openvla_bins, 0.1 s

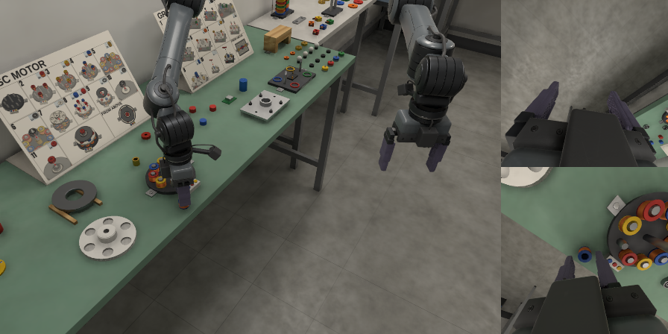R -174 71 1056, -2 76 65, -30 -63 72, 42. L 338 -8 883, -3 76 65, -100 -2 -2, 94. Base. Camera 788, 3 -76 -65

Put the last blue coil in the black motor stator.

128 130 131 128 128 128 113 128 128 128 128 128 128 255 128 128 128
